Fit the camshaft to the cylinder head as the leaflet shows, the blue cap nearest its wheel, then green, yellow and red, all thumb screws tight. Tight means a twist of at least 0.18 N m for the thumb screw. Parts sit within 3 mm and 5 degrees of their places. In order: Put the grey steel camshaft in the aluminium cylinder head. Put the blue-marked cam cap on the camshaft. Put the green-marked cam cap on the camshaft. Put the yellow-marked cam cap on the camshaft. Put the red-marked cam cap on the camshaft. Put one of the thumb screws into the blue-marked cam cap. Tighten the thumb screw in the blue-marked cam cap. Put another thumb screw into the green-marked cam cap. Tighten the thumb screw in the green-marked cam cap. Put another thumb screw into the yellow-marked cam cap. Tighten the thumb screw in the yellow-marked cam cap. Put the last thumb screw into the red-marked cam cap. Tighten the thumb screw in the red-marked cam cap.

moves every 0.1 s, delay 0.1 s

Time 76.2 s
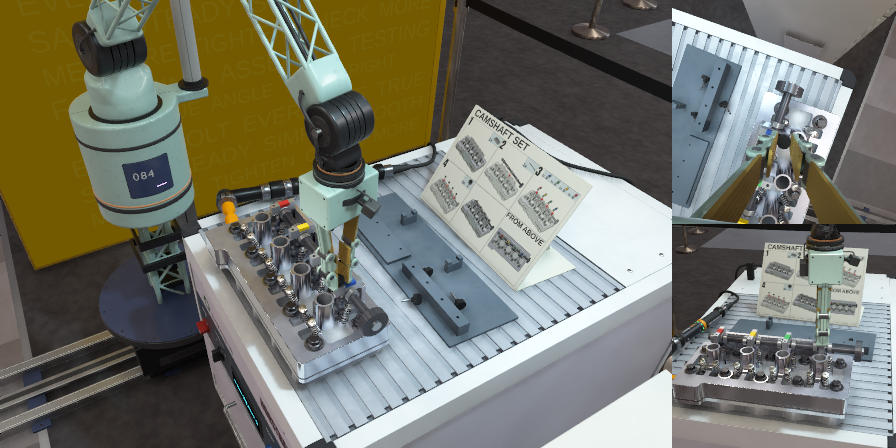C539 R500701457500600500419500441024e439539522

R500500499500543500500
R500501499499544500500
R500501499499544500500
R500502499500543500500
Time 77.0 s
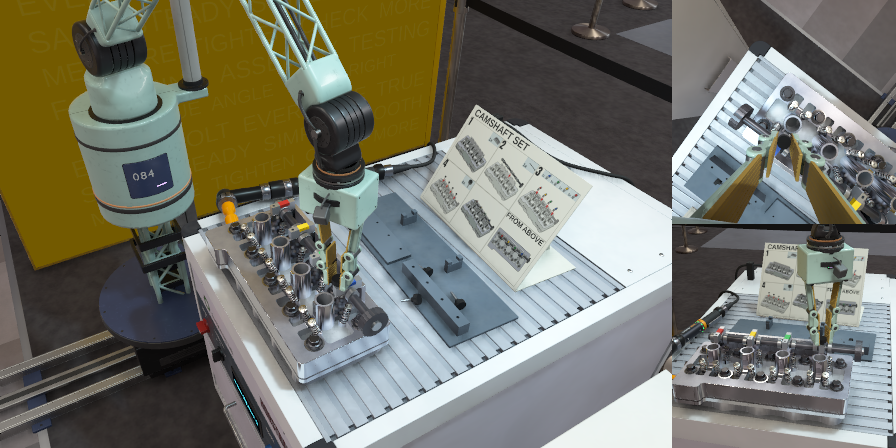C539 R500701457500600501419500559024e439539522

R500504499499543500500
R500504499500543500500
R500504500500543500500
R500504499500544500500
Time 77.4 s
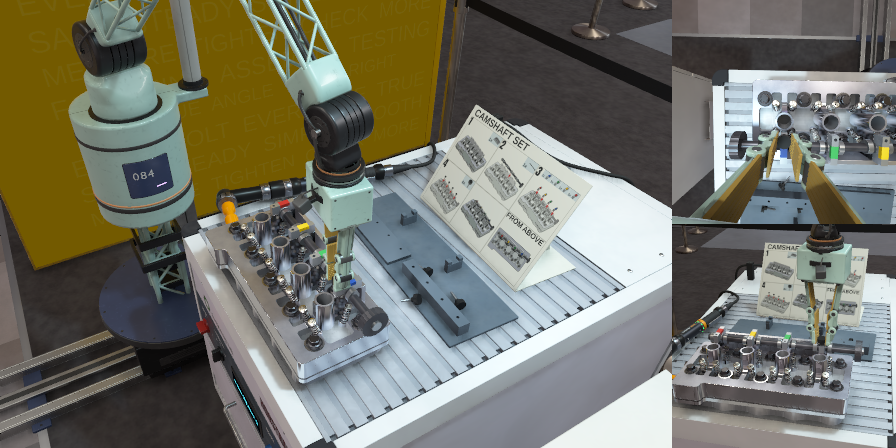C539 R500701457500600500468500595024e439539522

R500504500500544500500
R500504499500544500500
R500504500500543500500
R500504500500534500500
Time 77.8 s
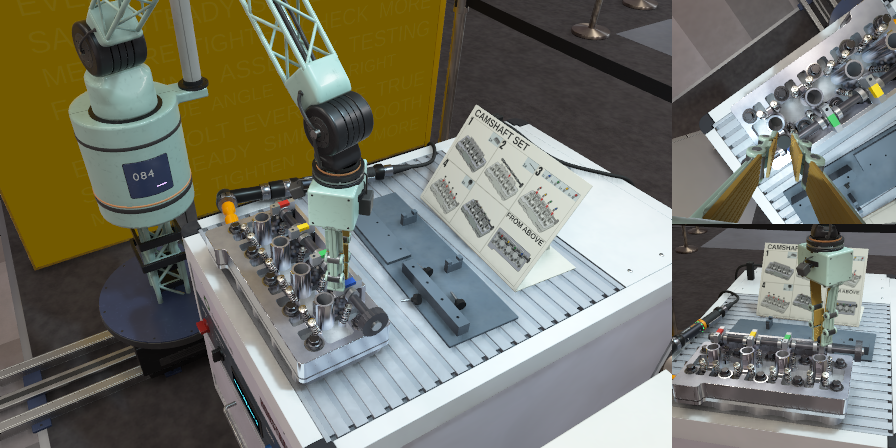C539 R500701457500600500531500595024e439539522

R500504500500517500500
R500504500500505500500
hold
hold
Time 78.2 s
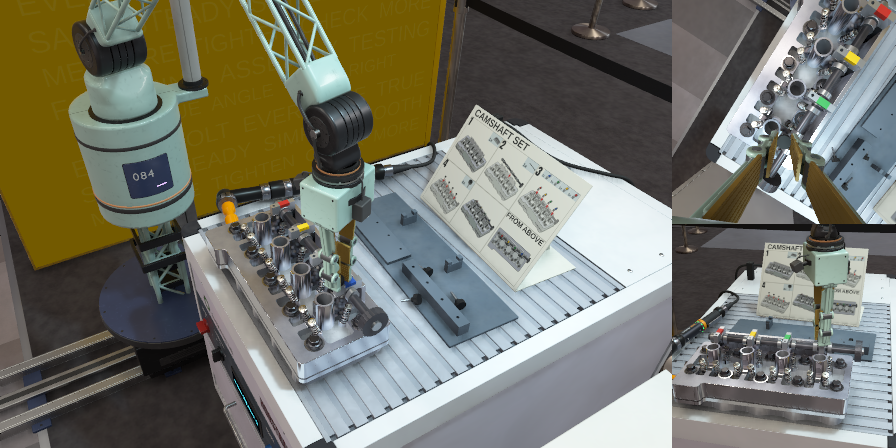C539 R500701457500600500558500581024e439539522

R500504500500499500510
R500504500500499500508
hold
hold
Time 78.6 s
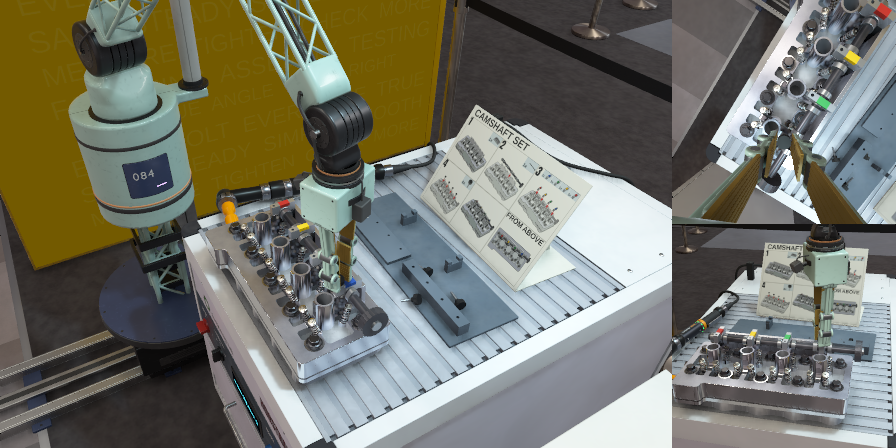C539 R500702457500600500558500581032e439539522

R500499500500490500500
R500499500500474500500
R500500500500461500500
R500500500500456500500
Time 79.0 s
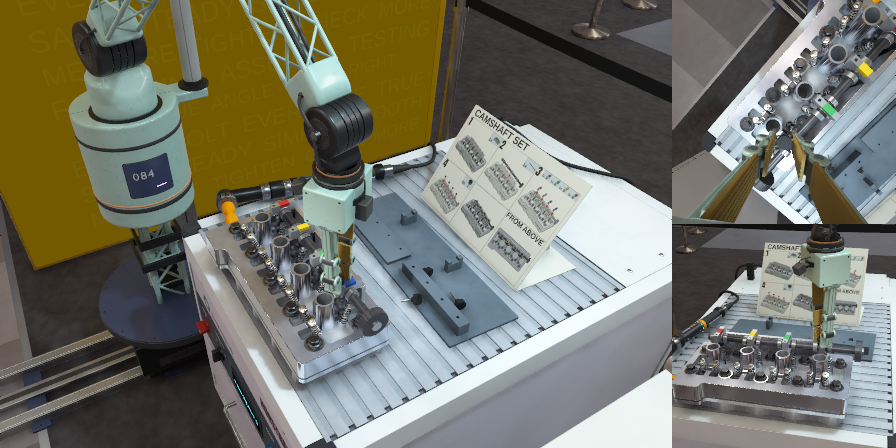C539 R500702457500600500538500593032e439539521

R500499500500456500500
R500499500500457500500
R500500500500457500500
R500500500500456500500
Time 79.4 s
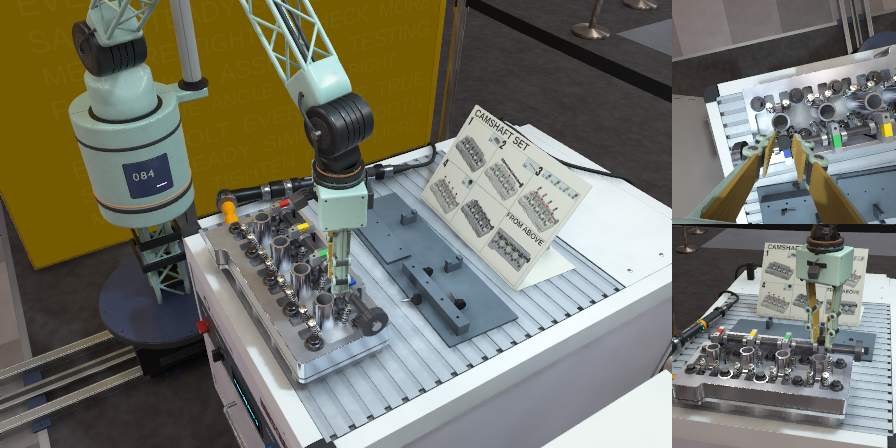C539 R500701457500600500476500597032e439539522

R500500500500456500500
R500499500500457500500
R500500500500457500500
R500500500500456500500
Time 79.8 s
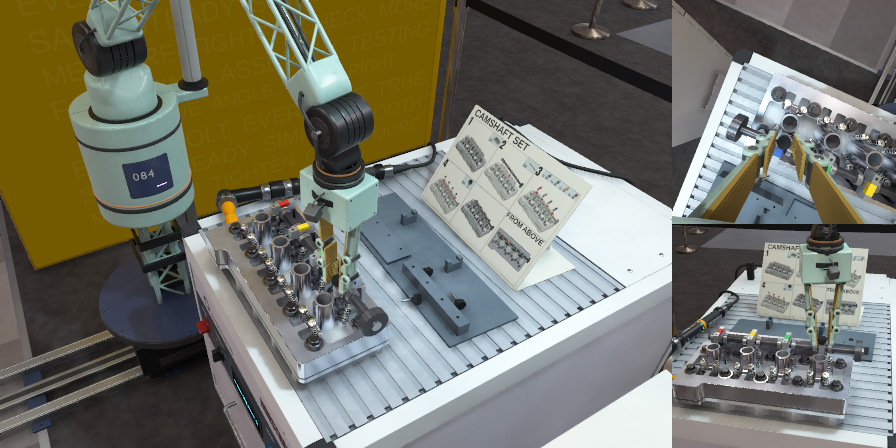C539 R500701457500600500424500565032e439539522

R500500500500456500500
R500500500500457500500
R500499500500457500500
R500499500500457500500
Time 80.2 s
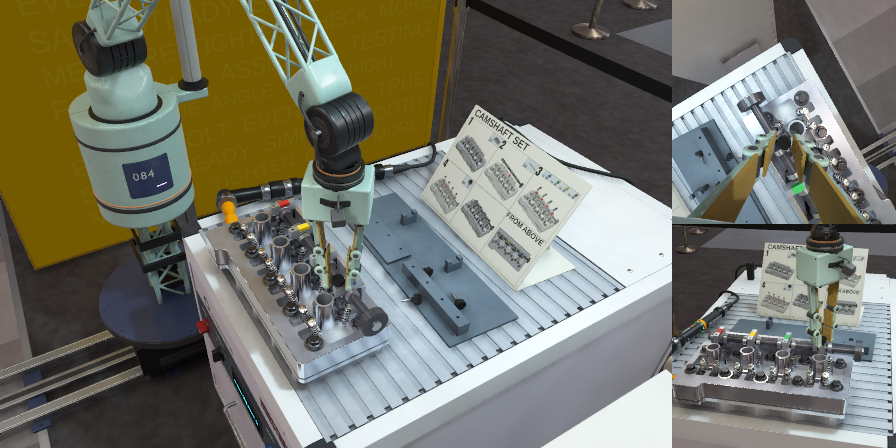C539 R500701457500600500400500508032e439539522

R500499500500456500500
R500500500500456500500
R500500500500457500500
R500500500500457500500
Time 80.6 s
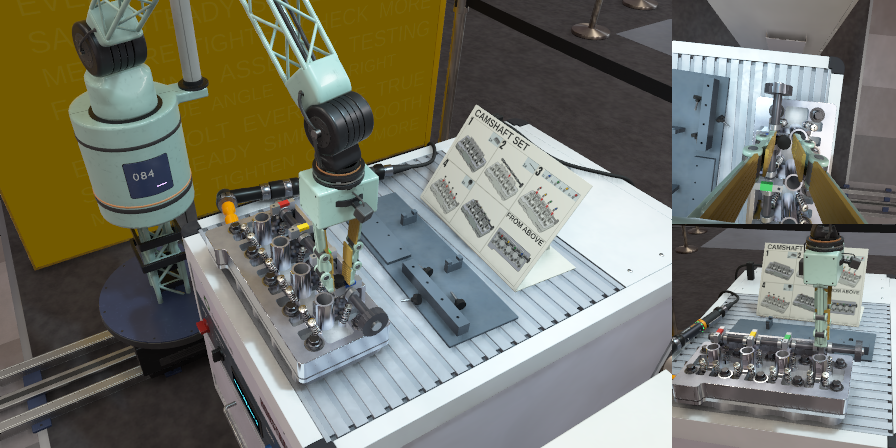C539 R500701457500600500415500447032e439539522

R500500500500457500500
R500500500500456500500
R500499500500456500500
R500499500500457500500
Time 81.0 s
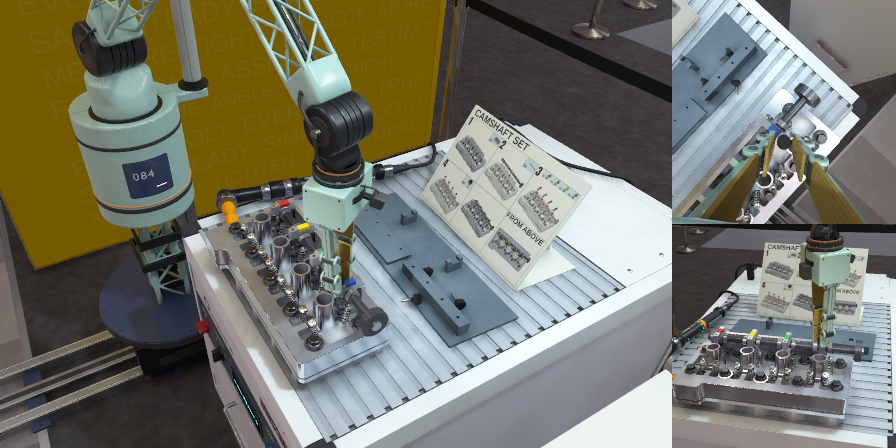C539 R500701457500600500462500407032e439539522

R500499500500457500500
R500500500500457500500
R500500500500456500500
R500500500500456500500
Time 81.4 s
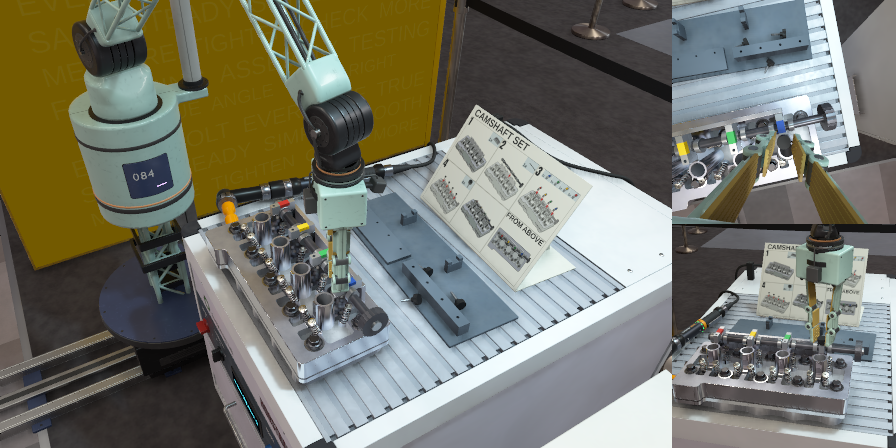C539 R500701457500600500523500403032e439538522

R500500499500457500500
R500500500500457500500
R500500500500456500500
R500499500500459500500
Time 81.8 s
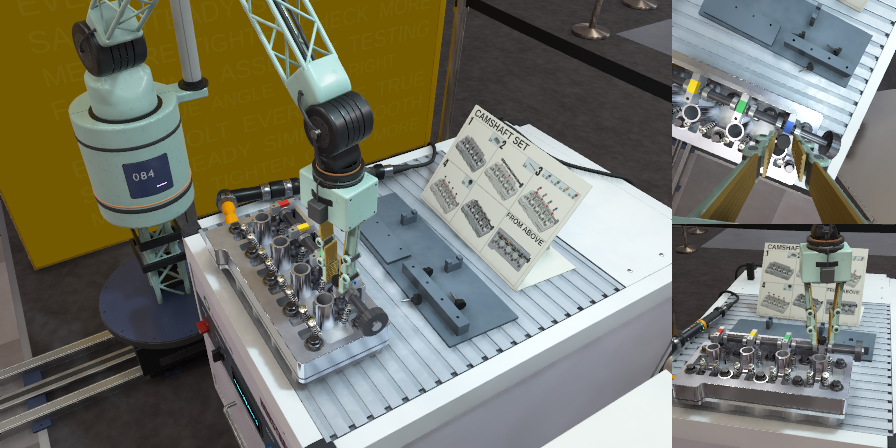C539 R500701457500600500576500435032e439539522

R500499500500474500500
R500500500
hold
R500500500500501500468
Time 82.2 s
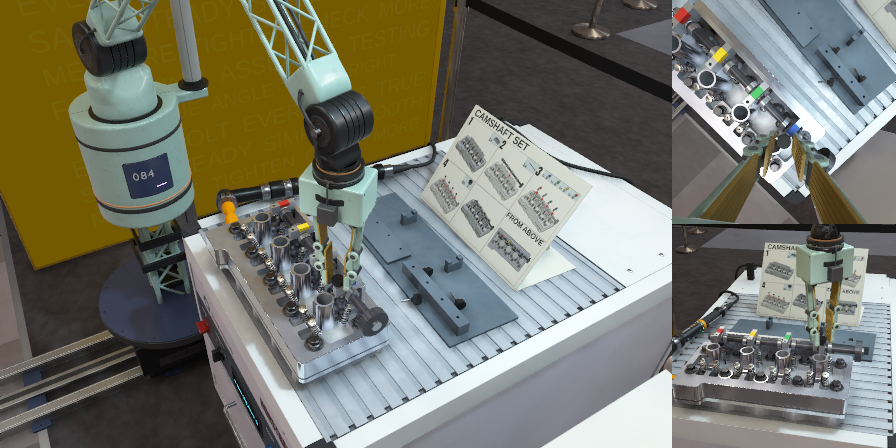C539 R500701457500600500592500462032e439538522

hold
hold
hold
hold
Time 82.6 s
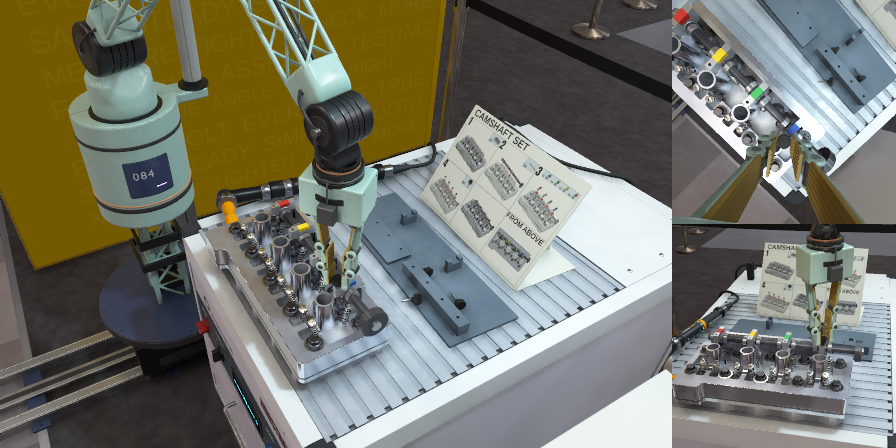C539 R500701457500600500592500461025e439538522

hold
R500500500500503500500
R500500500500517500500
R500500500500533500500
R500500499500542500500
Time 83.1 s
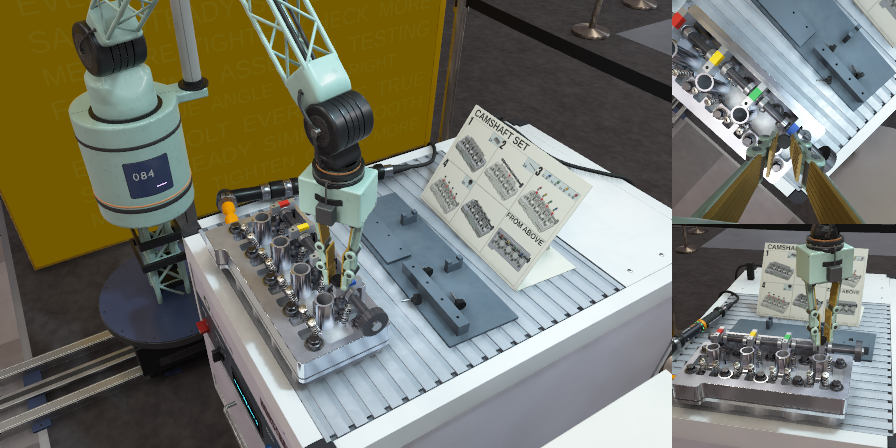C539 R500701457500600500588500453024e439538522

R500500499500543500500
R500500500500543500500
R500500500500544500500
R500500500500544500500
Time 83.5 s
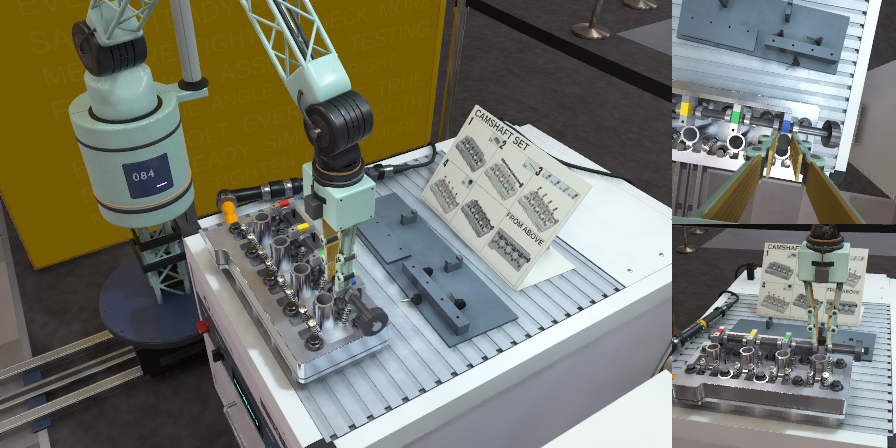C539 R500701457500600500546500411024e439538522

R500500499500544500500
R500500499500543500500
R500500500500543500500
R500500500500544500500
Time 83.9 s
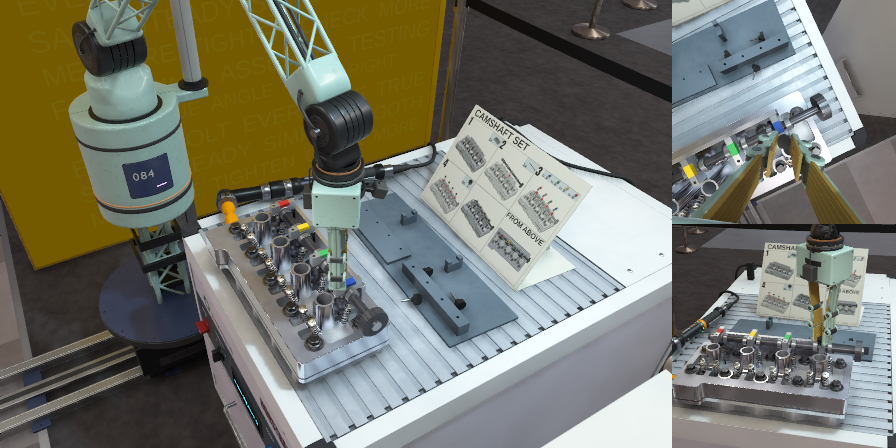C539 R500701457500600500484500401024e439538522

R500500500500544500500
R500500499500543500500
R500500499500543500500
R500500499500544500500
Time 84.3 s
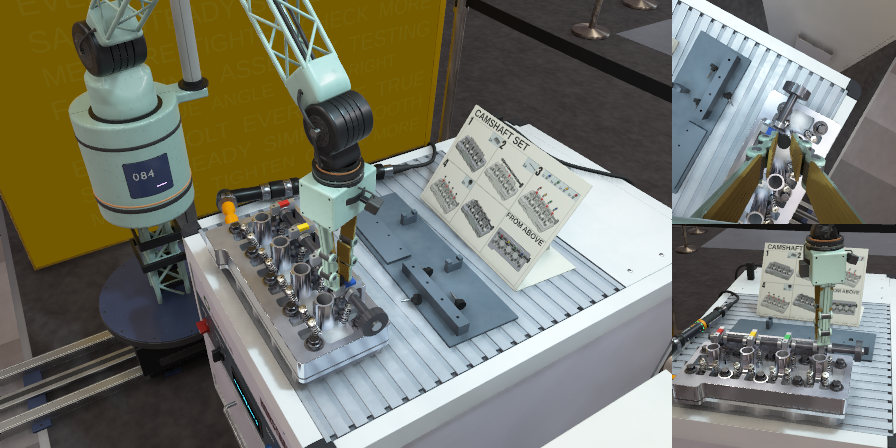C539 R500701457500600500429500429024e439538522

R500501500500544500500
R500501500500543500500
R500501500500543500500
R500502499500544500500
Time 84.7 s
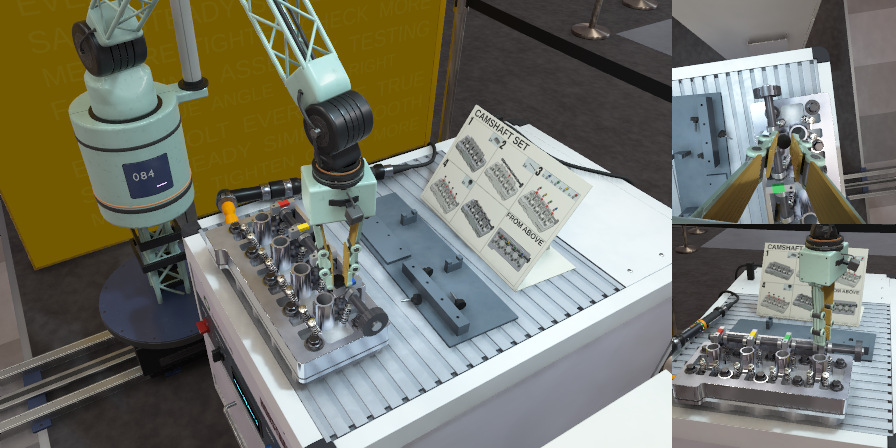C539 R500701457500600500401500484024e439538522

R500502499500544500500
R500503499500544500500
R500503500500543500500
R500503500500543500500
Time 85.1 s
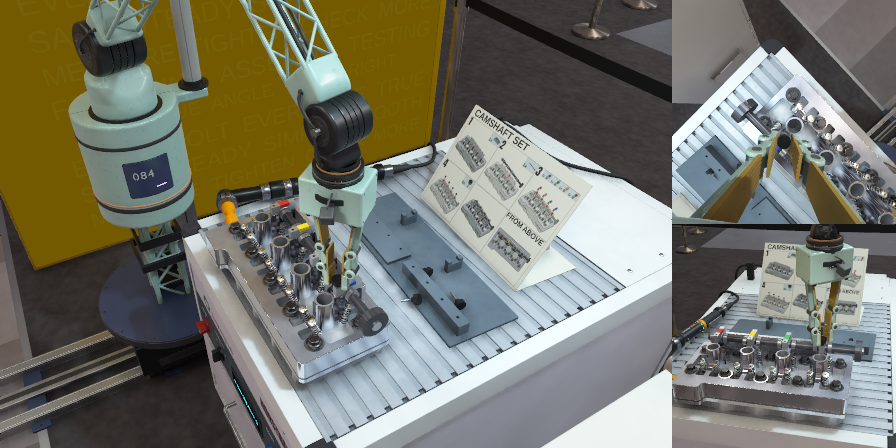C539 R500701457500600500411500545024e439538522

R500504500500544500500
R500504499500544500500
R500504499500543500500
R500504499500543500500
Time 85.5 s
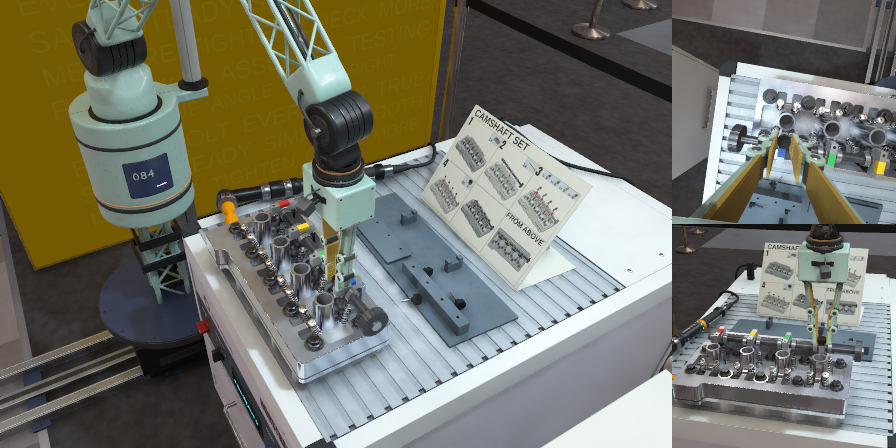C539 R500701457500600500455500589024e439538522

R500504500500544500500
R500504500500544500500
R500504500500543500500
R500504499500543500500
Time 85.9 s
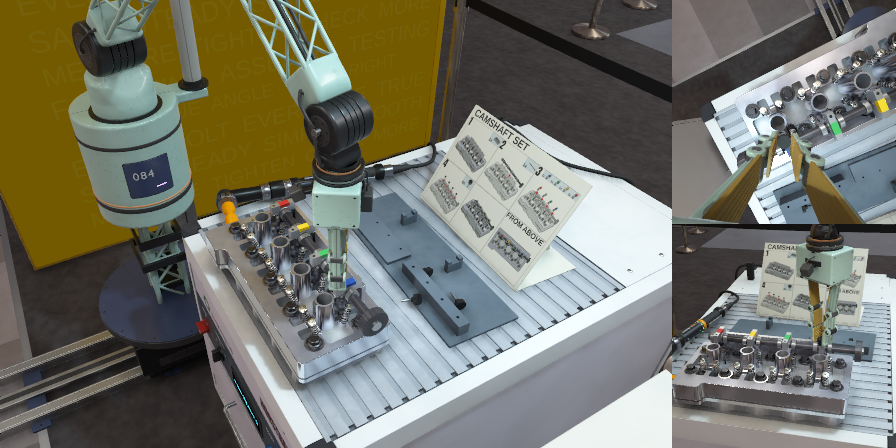C539 R500701457500600500508500600024e439538522

R500504499500534500500
R500504499500518500500
hold
hold
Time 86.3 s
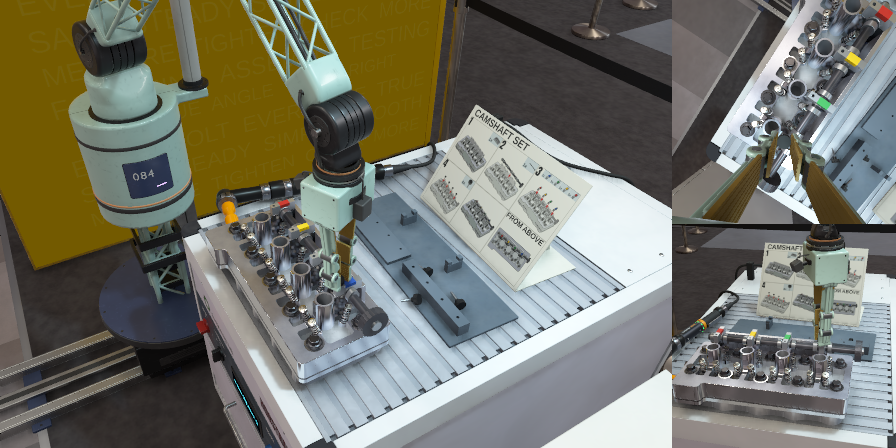C539 R500701457500600500558500581024e439539522

hold
R500504500500499500510
R500504500500499500507
hold
hold
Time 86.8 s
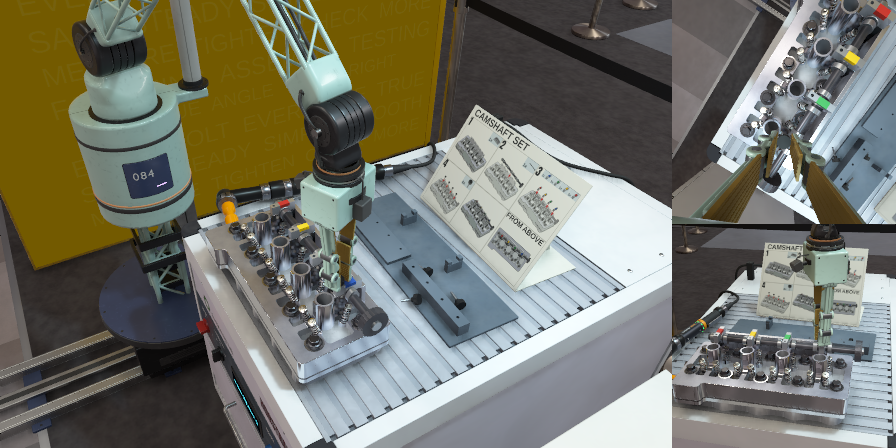C539 R500701457500600500558500581025e439539522

hold
hold
R500500500500491500500
R500500500500474500500
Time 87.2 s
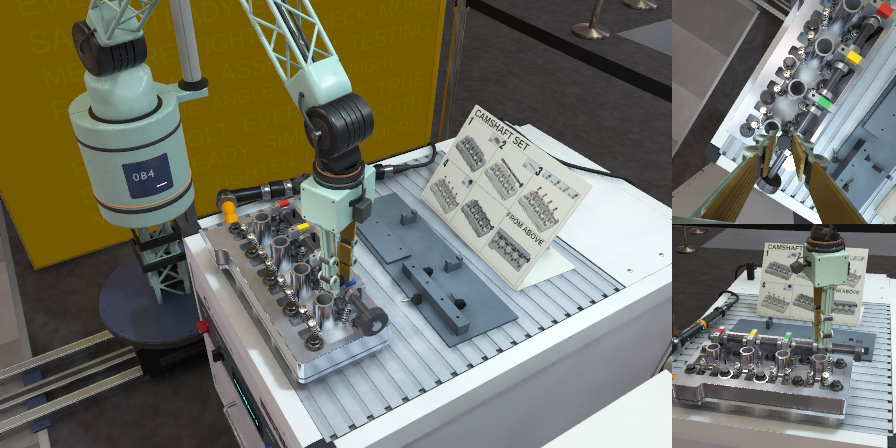C539 R500702457500600500557500582032e439539522

R500500500500461500500
R500500500500456500500
R500500500500456500500
R500499500500456500500
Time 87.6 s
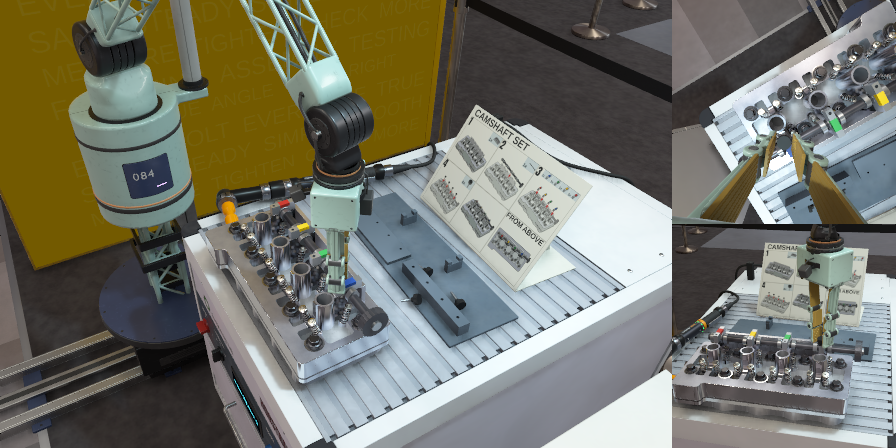C539 R500702457500600500507500600031e440539522

R500499500500457500500
R500499500500457500500
R500500500500457500500
R500500500501456500500
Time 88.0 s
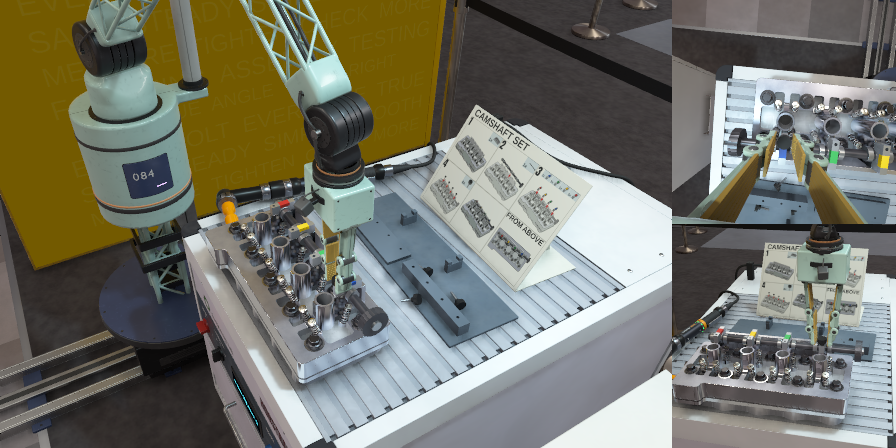C539 R500701457500600500447500585031e439539522

R500500500501456500500
R500500499500457500500
R500500500500457500500
R500499500500457500500
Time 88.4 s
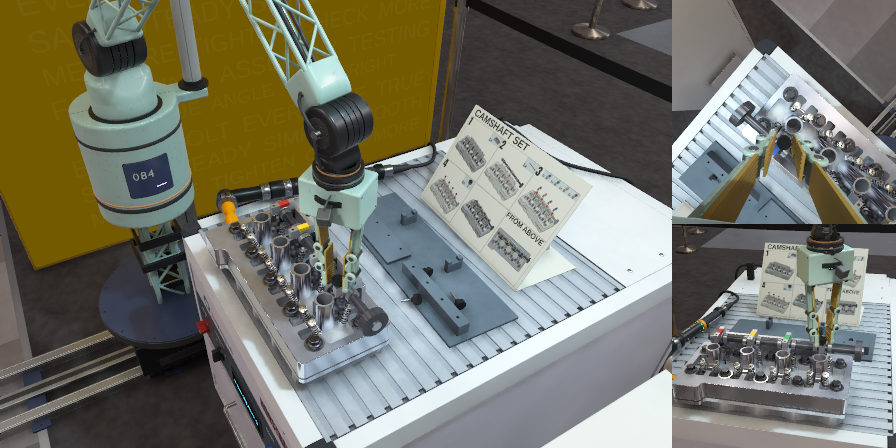C539 R500702457500600500411500545031e439539522

R500500500500456500500
R500500500500456500500
R500500500500457500500
R500500500500457500500
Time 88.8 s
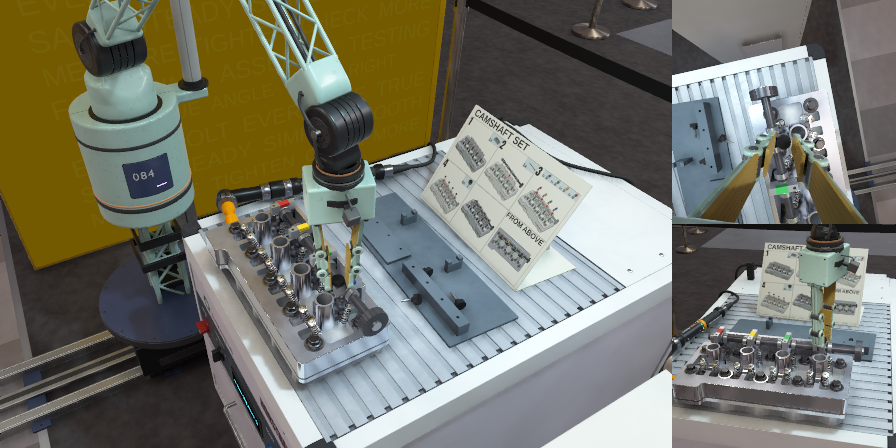C539 R500701457500600500403500476031e439539522

R500499500500457500500
R500499500500456500500
R500500500500456500500
R500500500500457500500
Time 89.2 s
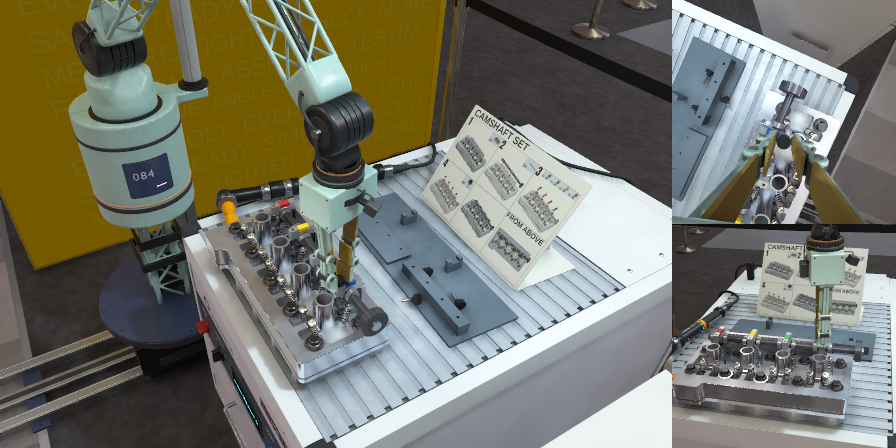C539 R500701457500600500430500429031e439539522

R500500500500457500500
R500499500500457500500
R500499500500456500500
R500500500500456500500
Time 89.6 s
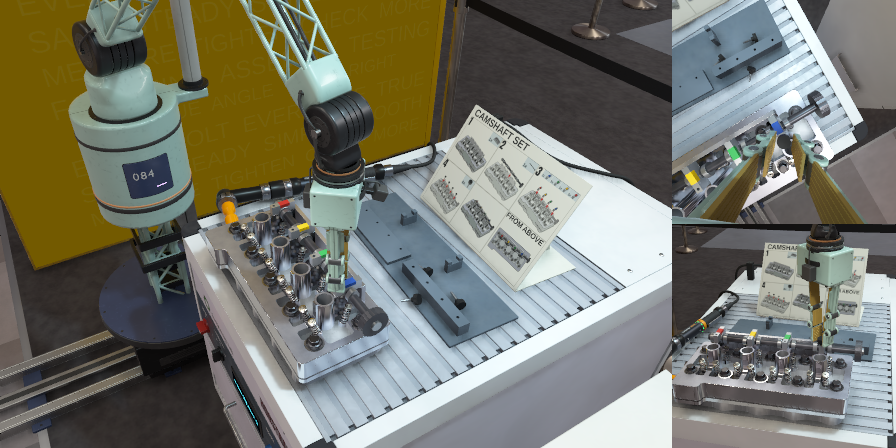C539 R500701457500600500492500400031e439539522

R500500500500457500500
R500500500500457500500
R500499500500457500500
R500499500500456500500
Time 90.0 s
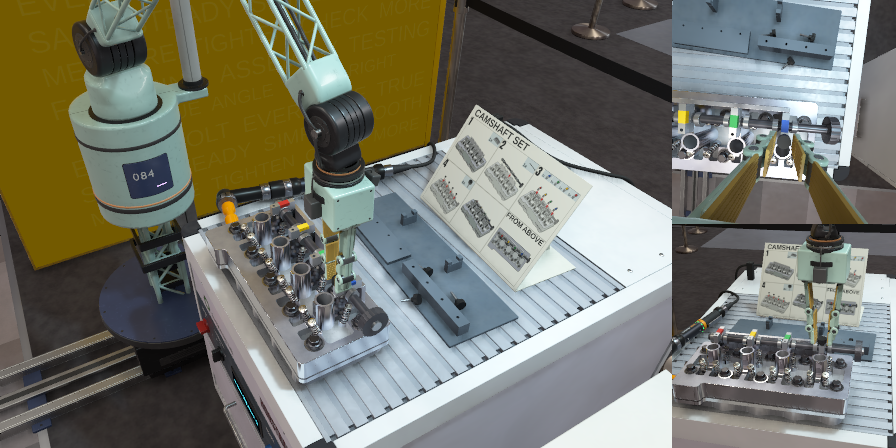C539 R500701457500600500545500411031e439539522

R500500500500456500500
R500500500500459500500
R500500500500474500500
hold
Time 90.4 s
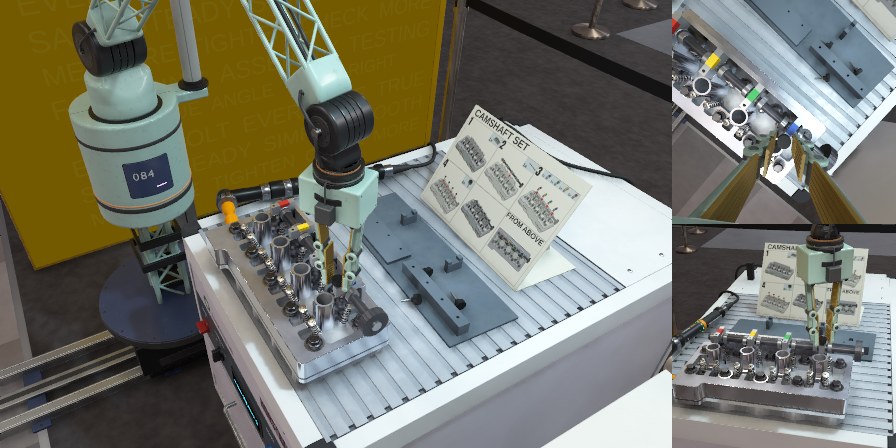C539 R500701457500600500591500459031e439538522

hold
R500500500500501500468
hold
hold
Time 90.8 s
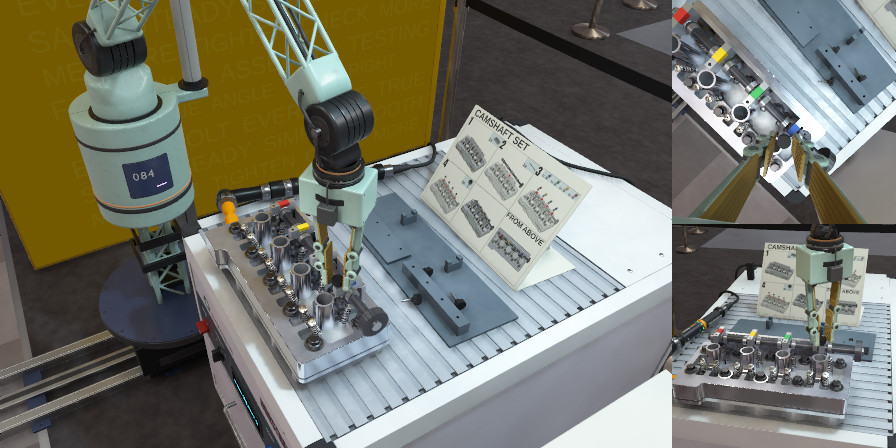C539 R500701457500600500592500462032e439538522

hold
R500500500500503500500
R500500500500517500500
R500500500500533500500
